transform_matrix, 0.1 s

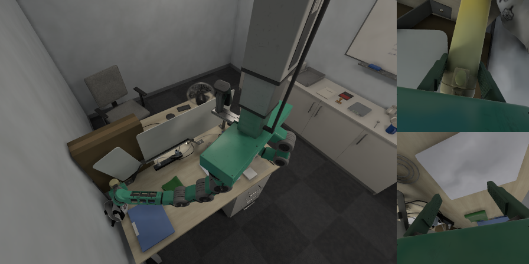R 225 -120 889, 11 28 -95, -93 38 0, 104. L 639 585 908, 77 -13 -62, 17 99 0, 60. Base. Camera -231 664 2219, 44 -49 -75, -76 -65 -1
right matrix: -0.359 -0.927 0.110 0.225 -0.883 0.376 0.282 -0.120 -0.303 0.004 -0.953 0.889; gripper: 0.104
left matrix: -0.612 0.167 0.773 0.639 0.104 0.986 -0.131 0.585 -0.784 0.000 -0.620 0.908; gripper: 0.060
base: 0.000 0.000 0.000

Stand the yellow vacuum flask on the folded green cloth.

right matrix: -0.359 -0.927 0.111 0.225 -0.883 0.376 0.282 -0.120 -0.303 0.004 -0.953 0.889
left matrix: -0.604 0.170 0.778 0.605 0.105 0.985 -0.134 0.562 -0.790 0.000 -0.613 0.920; gripper: 0.051
